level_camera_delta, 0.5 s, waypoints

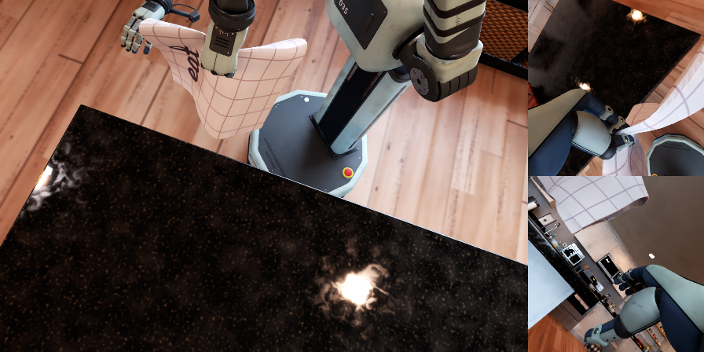R -188 840 586, -33 57 -75, -18 -82 -54, 74, tips 13 -4 104, 18 83 105, 3 83 105, -10 83 102. L 4 583 399, 13 91 40, 30 -42 86, 0, tips 11 -21 104, 17 -33 102, 4 -34 103, -10 -38 102. Camera 1765, 13 94 31, 99 -13 0

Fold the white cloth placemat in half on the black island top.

R500499500500500500499t500500500i500500500m500500500r500501500 L500500499500500500500t506468486i498514491m501506496r500499500
